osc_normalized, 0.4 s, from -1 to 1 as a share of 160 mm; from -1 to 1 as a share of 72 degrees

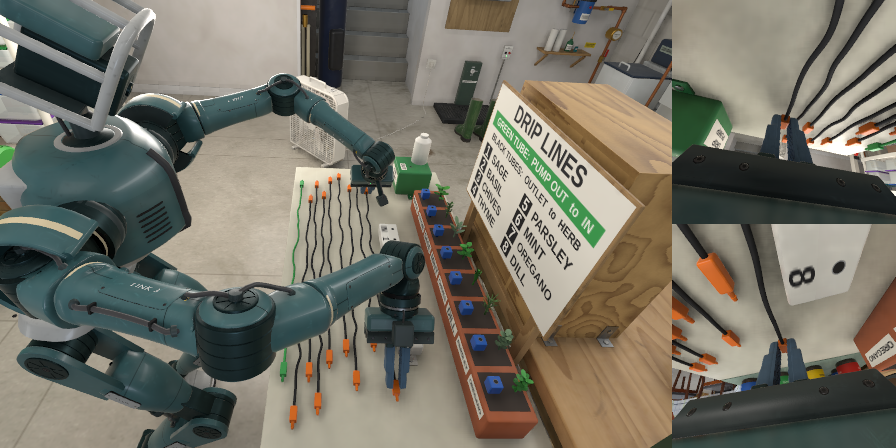R 569 -265 833, 1 -56 -83, 100 0 1, 11. L 561 316 831, -1 57 -82, -100 -3 -1, 11. Base. Camera 429 -582 1435, 4 77 -64, 100 -1 6

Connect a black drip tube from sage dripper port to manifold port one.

[0.009, 0.081, 0.457, 0.147, -0.090, -0.090, 1.00, 0.010, -0.067, 0.429, -0.142, -0.099, 0.096, 1.00, 0.000, 0.000, 0.000]
